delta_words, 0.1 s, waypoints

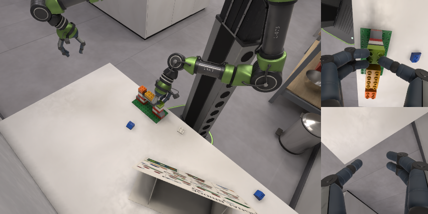R -368 665 812, 1 100 1, -94 1 -34, 46, tips 0 -33 146, 12 31 146, -12 31 146. L 83 761 599, 0 100 1, -68 1 -74, 15, tips 0 15 127, 12 -17 130, -12 -17 130. Base. Camera 1629, 9 80 60, 99 -11 0

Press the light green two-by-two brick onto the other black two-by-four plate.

R left 1 tipaway 0t500500499i500500500m500500500 L up 1 tipaway 0 open 3t500502500i500498500m500498500 B500500500
